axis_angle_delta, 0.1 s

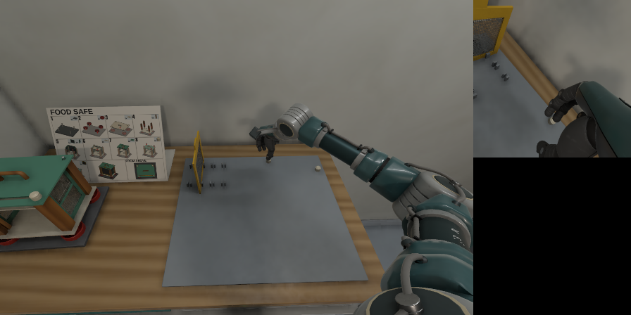R 592 -372 187, -1 1 -100, 99 -10 -1, 35, tips 15 22 124, 24 72 125, 6 72 125, -10 41 66, -21 39 60. Base. Head -26 45. Camera 127 -41 721, 64 -31 -71, -43 -90 0

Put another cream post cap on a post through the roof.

position: 2.7 -2.9 -2.7; rotation: -0.15 -0.05 -0.99 4.0; gripper: 3.5; thumb: 0.0 0.0 0.0; index: 0.0 0.0 0.0; middle: 0.0 -0.1 0.0; ring: 0.0 0.0 0.0; little: -0.1 0.0 0.0
